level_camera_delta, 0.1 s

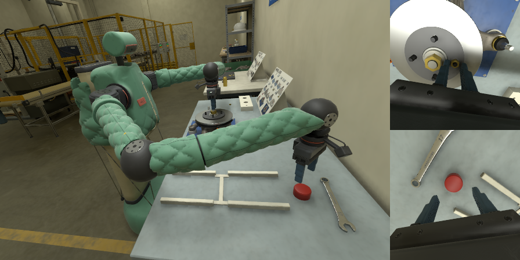R 313 432 452, 0 100 0, -81 0 -58, 72. L 67 368 990, 0 100 0, 25 0 97, 24. Base. Camera 535, -6 45 89, 99 12 0

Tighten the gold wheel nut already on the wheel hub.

R500500500500500500500 L500500499500450500500 B500500500
